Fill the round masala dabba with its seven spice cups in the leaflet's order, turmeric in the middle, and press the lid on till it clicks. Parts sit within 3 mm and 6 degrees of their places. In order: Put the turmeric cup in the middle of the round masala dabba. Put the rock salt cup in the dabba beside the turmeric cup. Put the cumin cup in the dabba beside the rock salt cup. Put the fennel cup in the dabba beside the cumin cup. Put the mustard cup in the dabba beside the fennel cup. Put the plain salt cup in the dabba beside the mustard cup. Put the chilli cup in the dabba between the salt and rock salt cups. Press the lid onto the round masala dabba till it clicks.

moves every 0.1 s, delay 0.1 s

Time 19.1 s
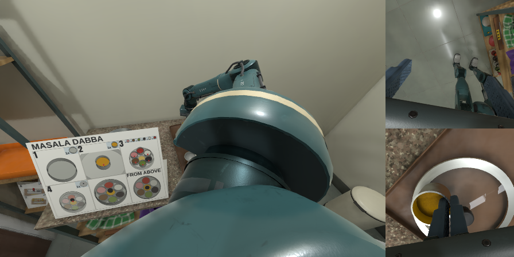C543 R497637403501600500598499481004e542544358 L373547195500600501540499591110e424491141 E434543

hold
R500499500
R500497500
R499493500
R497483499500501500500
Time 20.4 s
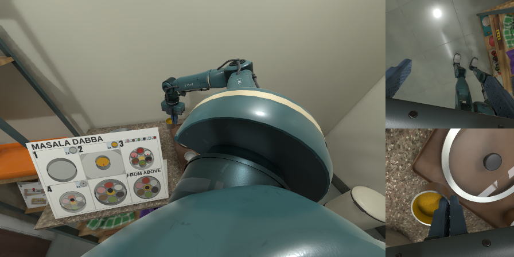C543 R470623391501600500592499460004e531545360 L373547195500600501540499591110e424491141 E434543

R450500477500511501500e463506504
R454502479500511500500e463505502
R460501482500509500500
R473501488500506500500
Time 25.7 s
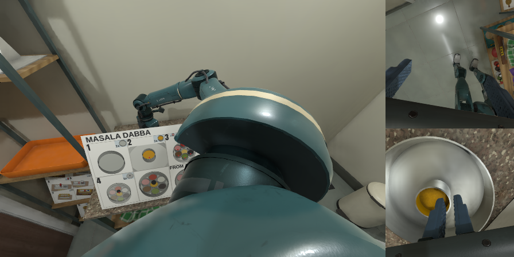C543 R446633379500600501579500439017e513550360 L373547195500600501540499591110e424492141 E434543

R538485504499512500500
R548494503499515500500
R554499502500517500500
R557500500500518500500
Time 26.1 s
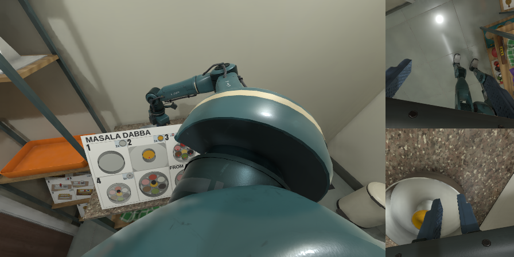C543 R465629380500600501565501424024e531546360 L373547195500600501540499591110e424491141 E434543

R557501498499518500500
R557501497499518500500
R557501495499518499500
R557501492499518499500e542485481
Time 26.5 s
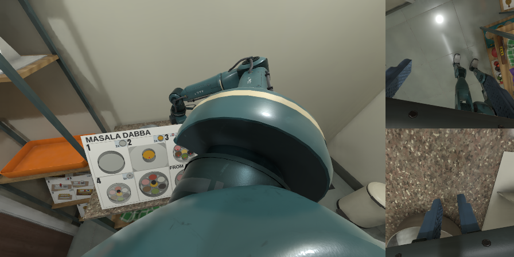C543 R490629379500600500542500409024e551539354 L373547195500600501540499591110e424492141 E434543

R555500490500518500500
R555500488500518500500
R555501486499518500500
R555501484499518500500e532484471
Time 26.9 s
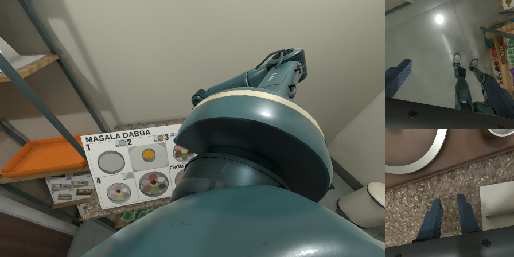C543 R513629374500600500517500401024e567532344 L373547195500600501540499591110e424491141 E434543

R555500482500518500500e531485468
R553500480500517500500e529485466
R553500478499518500500e524483466
R552501476499518499500e521484466
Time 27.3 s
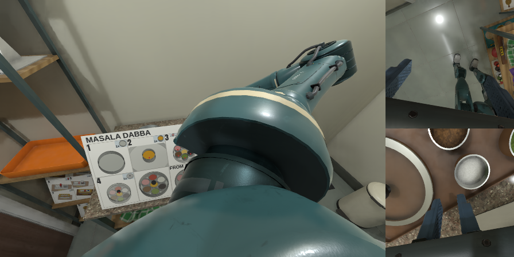C543 R536629365499600500490500401024e579525329 L373547195500600501540499591110e424492141 E434543

R551501474500518499500e520485463
R549500472500518500500e516485464
R549501470500518500500e507477472
R548502469500517500500e497470484
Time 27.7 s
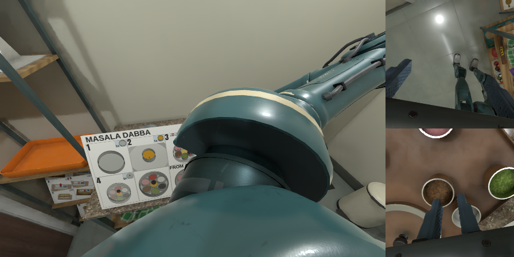C543 R557629353500600500464500407024e586517315 L373546195500600501540499591110e424491141 E434543

R545504469499516500500e492471494
R540506471500515499500e490479502
R531507478500512499500e491487506
R518506487500507499500e494495507
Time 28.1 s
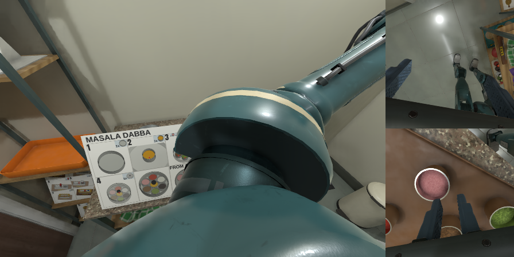C543 R574631341500600500444500417024e582508314 L373547195500600501540499591110e424491141 E434543

R508503494500503500500e497499505
R503501497e499500502
Re500500500
hold
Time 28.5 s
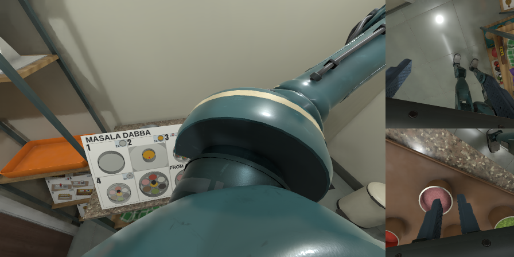C543 R576632340500600500442500419024e582507315 L373547195500600501540499591110e424491141 E434543

hold
R498503501
R497507502e493502515
R497510502e490503521
R497511501e491505520
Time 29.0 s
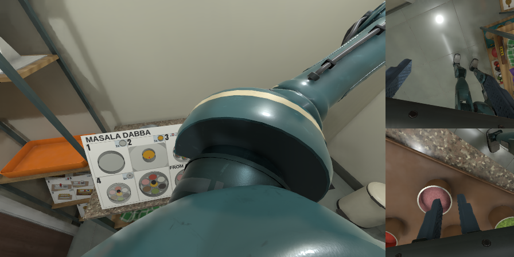C543 R575634340499600500442500419024e579508320 L373547195500600501540499591110e424491141 E434543

R498510501e493506516
R500509500500500499500e495507512
R500508500e497506509
R500506500e498504506
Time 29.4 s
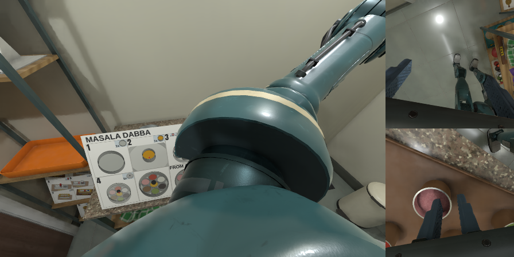C543 R575638340500600500442500419024e577511325 L373547195500600501540499591110e424491141 E434543

R500504501e499503504
Re499501502
R500500500
R500499499500500500476
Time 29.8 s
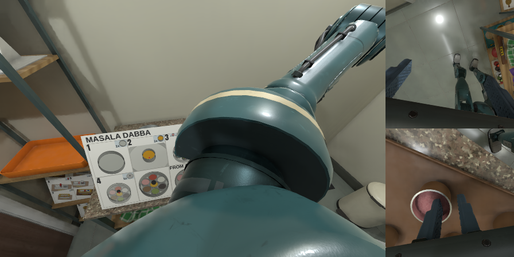C543 R575640341500600500442500419024e577512327 L373547195500600501540499591110e424492141 E434543

hold
R500500500
hold
hold
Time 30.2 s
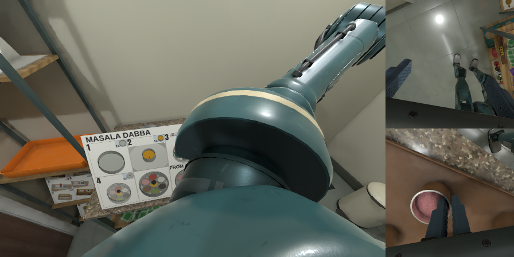C543 R575640340500600500442500419005e577512327 L373547195500600501540499591110e424491141 E434543

hold
hold
R500498500
R499494501
R496484504500499500500
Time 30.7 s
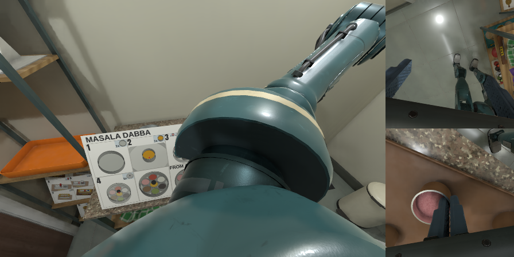C543 R574639340500600500442500419004e577511326 L373547195500600501540499591110e424491141 E434543

R490474509500498500500
R479468517500496500500
R469468524500493501500
R463476528500492501500
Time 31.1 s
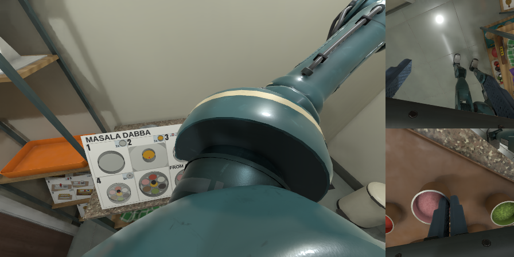C543 R566626347500600500447500415004e576502321 L373547195500600501540499591110e424491141 E434543

R461485529500492501500
R459494528500491500500e489505519
R458498527500491500500
R458500526500491500500
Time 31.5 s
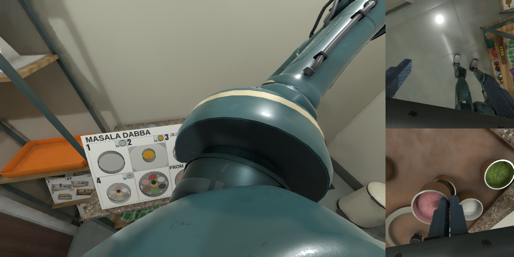C543 R549622359500600499459500409004e571503328 L373546195500600501540499591110e424491141 E434543

R457500525500491501500
R456500523500491501500
R456500522501492500500
R456500521501492500500e489520521
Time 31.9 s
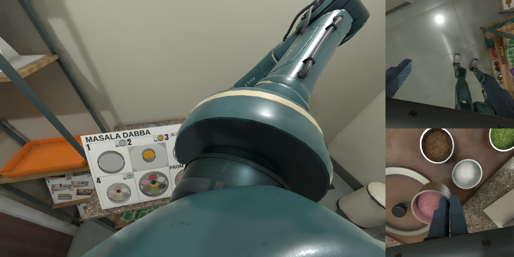C543 R531622369500600500471500404004e565509338 L373546195500600501540499591110e424491141 E434543

R455500520500491500500e490523520
R454500519500491501500
R454500518500491501500
R454500516501491500500
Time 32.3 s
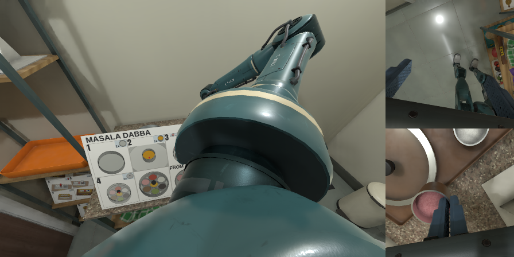C543 R511622378500600499484499401004e560520346 L373547195500600501540499591110e424492141 E434543

R454500515501491500500
R453500513500491500500
R452500512500491500500
R451500511500491500500
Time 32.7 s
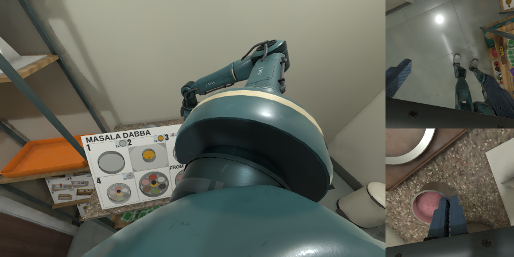C543 R491623384500600499497499400004e551534354 L373547195500600501540499591110e424492141 E434543

R452499510501491501500
R452500509501491501500
R452502508500491500500
R455504506500492500500
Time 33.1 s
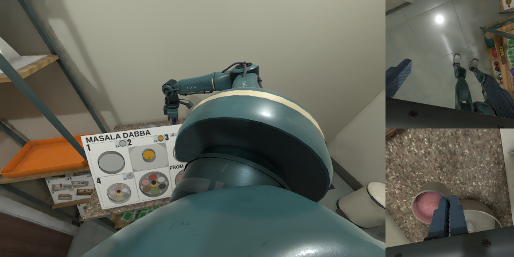C543 R471623388500600499511499401004e537550358 L373547195500600501540499591110e424492141 E434543

R461505504501493500500
R475505502501495500500
R487503501
R495501501
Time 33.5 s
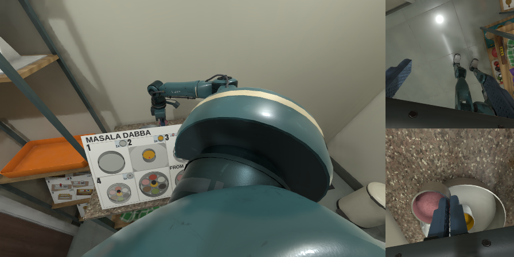C543 R459625389500600500518500402004e526557359 L373547195500600501540499591110e424492141 E434543

hold
hold
hold
Re499492502
Re499487503
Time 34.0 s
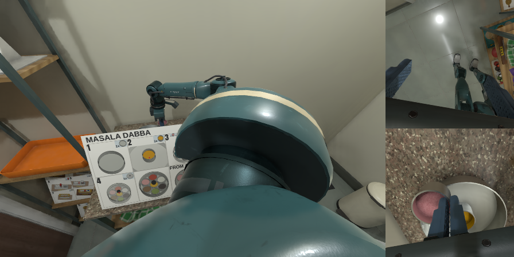C543 R459625389500600500518500402004e525556359 L373547195500600501540499591110e424492141 E434543

Re498487503
R500499501e499488502
Re498488502
Re497490502
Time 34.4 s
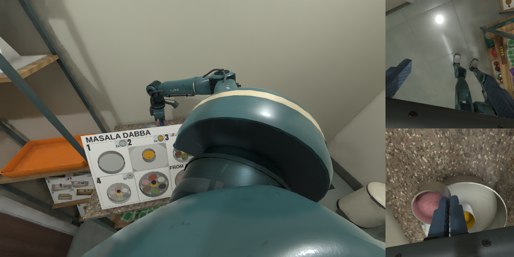C543 R459625389500600499518499402004e525550360 L373547195500600501540499591110e424492141 E434543

R500499500501500500500e497490502
R500499501e497488502
Re498488501
R500499501e497490501
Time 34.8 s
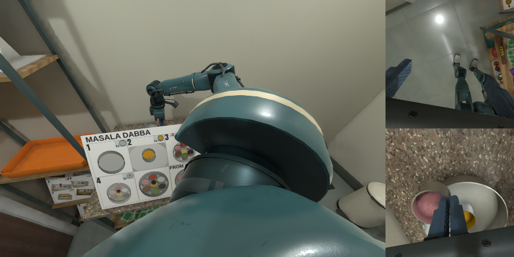C543 R459625389500600500517500402004e523546361 L373547195500600501540499591110e424491141 E434543

R500499500e497488501
Re497489501
R500498501e497489501
Re496489501
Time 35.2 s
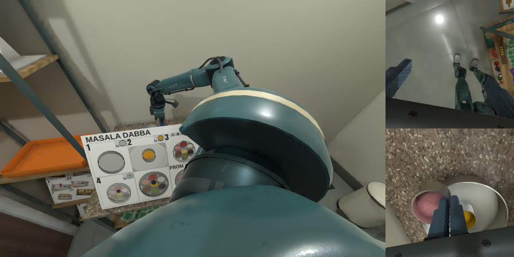C543 R459625389500600500518500402004e522541361 L373547195500600501540499591110e424491141 E434543

Re494487499
hold
R500499501501500500500
hold
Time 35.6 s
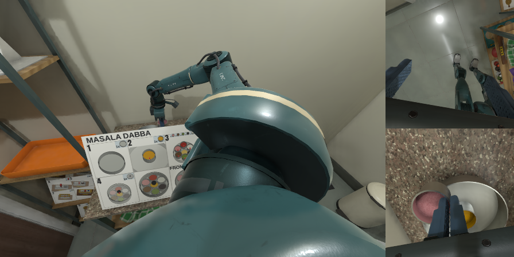C543 R459626389500600500518500402004e520539361 L373548195500600501540499591110e424492140 E434543

hold
R499500500
R496500499
R490500497
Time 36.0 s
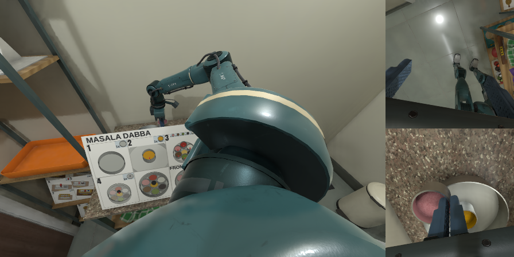C543 R458626389500600500518500402004e520539361 L373547195500600501540499591110e424492140 E434543

R477500494
R463500491
R452499488
R448499487
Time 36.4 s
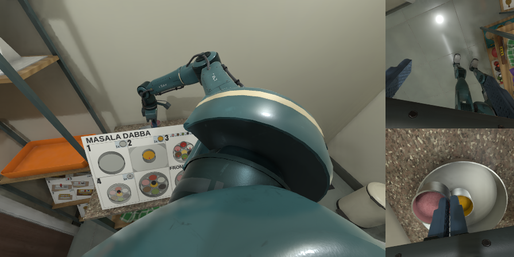C543 R444626386500600500518500402004e507539361 L373547195500600501540499591110e424492140 E434543

R451502488
R457504490
R471504493
R484502496
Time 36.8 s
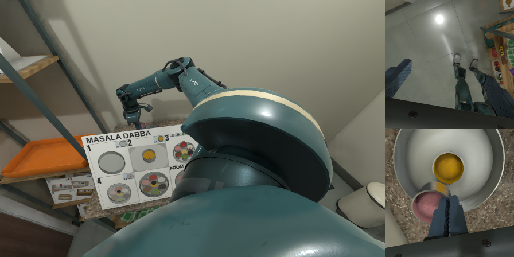C543 R427627381501600500518500402004e490543356 L373547195500600501540499591110e424492140 E434543

hold
R499500500
R500500500500499500500
hold
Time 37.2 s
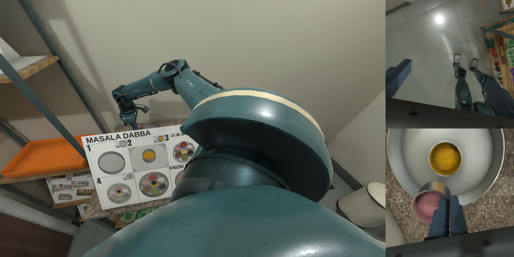C543 R425627381500600500518500402004e489543355 L373547195500600501540499591110e424492140 E434543

hold
R501501499
R501502499
R502506499
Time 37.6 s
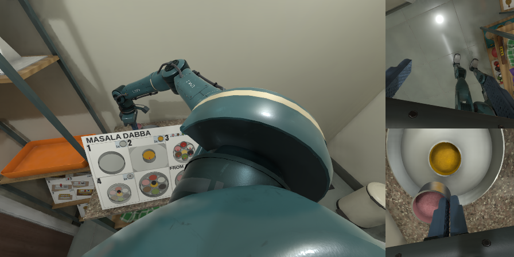C543 R425628381500600500518500402004e489543356 L373547195500600501540499591110e424492140 E434543

R501510499
R501514500
R500517500
R500520500
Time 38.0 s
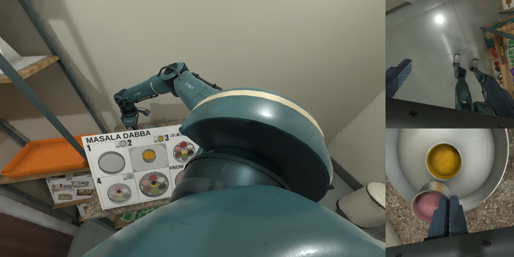C543 R426634380501600500518499402004e488546355 L373547195500600501540499591110e424492140 E434543

R499520500
R500516500
R499512500
R500507500
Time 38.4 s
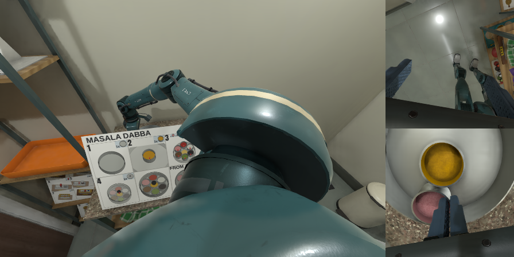C543 R425641381500600500518500402004e485551353 L373547195500600501540499591110e424492140 E434543

R500503500
hold
R500500500
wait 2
R500500500500500500515
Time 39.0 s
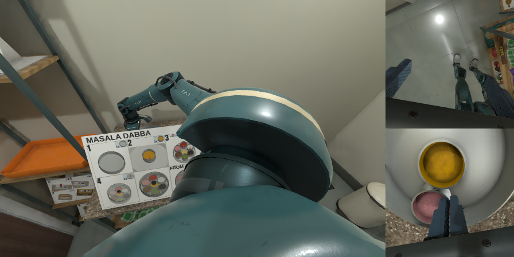C543 R425642380500600500518500402004e485551353 L373547195500600501540499591110e424492140 E434543

R500500500500500500510
hold
hold
hold
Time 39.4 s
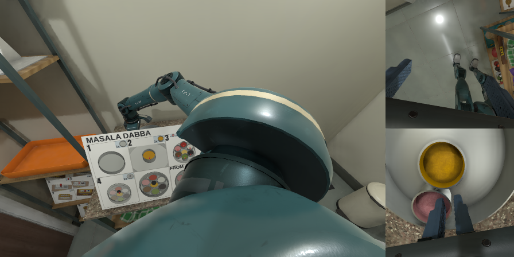C543 R425642380500600500518500402014e485551353 L373547195500600501540499591110e424492140 E434543

R500497500
R500492500
R502483501
R506477501500500500510
R517476504
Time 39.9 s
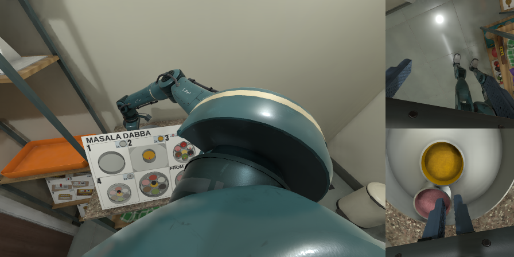C543 R426637381500600500518500402014e488547355 L373547195500600501540499591110e424492140 E434543

R530481506
R543489508
R551497507
R555501506
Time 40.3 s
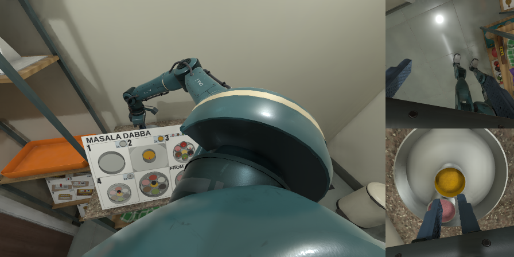C543 R440630383500600500518500402024e506542360 L373547195500600501540499591110e424492140 E434543

R555501505
R555500503
R555500501
R556501498
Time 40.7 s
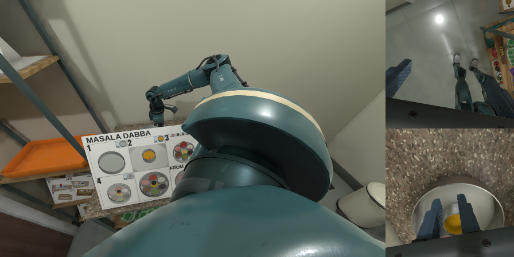C543 R464630385500600501518501402024e529541361 L373547195500600501540499591110e424492140 E434543

R556501496
R555501494e551505484
R554501492499500499500e550507479
R554501490e549508475
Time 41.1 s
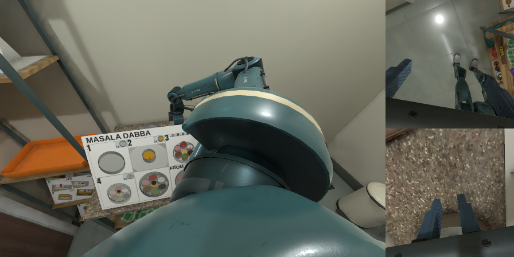C543 R487629383500600501518501402024e551542354 L373547195500600501540499591110e424492141 E434543

R553501488e547506472
R553501485e544504469
R553501483e543502465
R552501481e539500463
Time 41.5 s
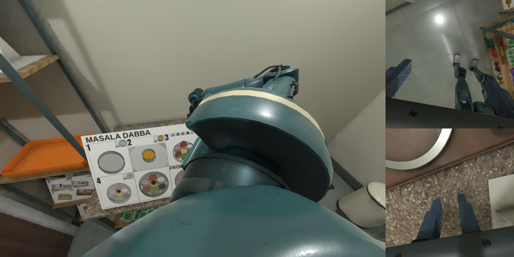C543 R510629378500600501518501402024e571544340 L373547195500600501540499591110e424492141 E434543

R551501480499500500500e535499461
R550501478e532496459
R550502476e528492459
R548501474e524488459
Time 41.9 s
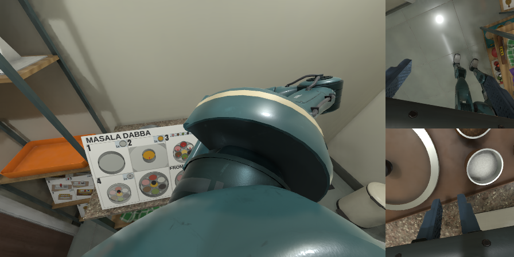C543 R532629368500600500518500402024e585542323 L373547195500600501540499591110e424492141 E434543

R547502473e518476464
R543505474e508465478
R537508477500501500500e502462488
R524507484e499474495
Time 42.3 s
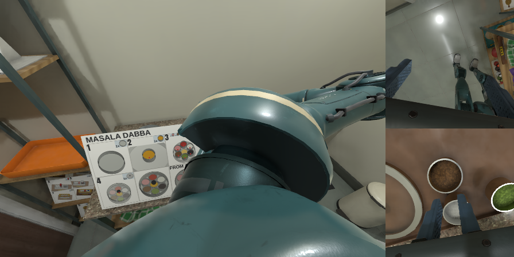C543 R551630358500600500518500402024e590530312 L373547195500600501540499591110e424491141 E434543

R513504491e497487501
R505503497
hold
R500500500
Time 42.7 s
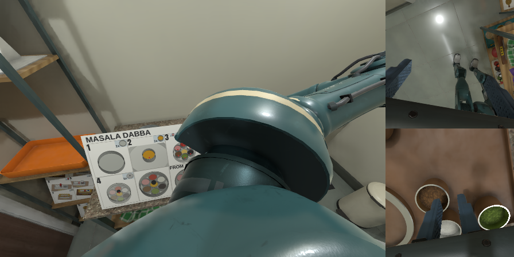C543 R556632354500600500518500402024e589526311 L373547195500600501540499591110e424492141 E434543

hold
hold
R499501501
R499503502e496497508
R498508502e494496513
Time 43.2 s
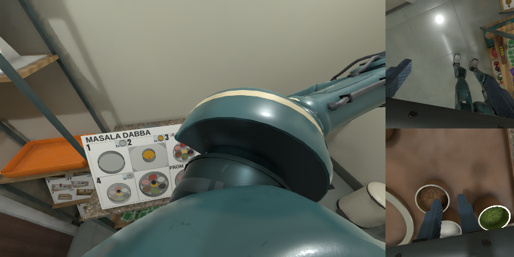C543 R556633354500600500518500402024e589526313 L373547195500600501540499591110e424492141 E434543

R498512502500500499500e493499516
R499514501
R501513500
R501509500
